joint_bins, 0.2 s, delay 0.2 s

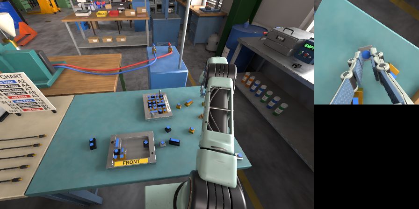R joints 19 66 -6 49 1 53 19, 708 -293 68, 18 -16 -97, -65 -76 1, 17. Torso joints 415. Base. Camera 1 128 702, 69 -6 -72, -8 -100 0

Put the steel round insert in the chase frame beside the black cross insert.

128 127 128 130 128 127 128 15 128 128 128 128
